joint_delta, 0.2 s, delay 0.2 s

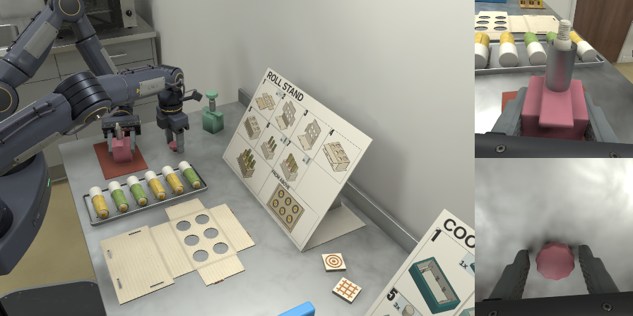R joints -26 77 26 47 -43 76 -155, 545 147 900, 0 0 -100, 45 -89 0, 52. L joints 30 45 6 112 50 64 25, 388 117 922, -1 -97 -26, -100 0 0, 51. Torso joints 530. Base. Camera 537 -944 1610, 15 80 -58, 98 -19 -1

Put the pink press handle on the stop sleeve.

R500502500496501502498495 L500500500500500500500490 B500500500
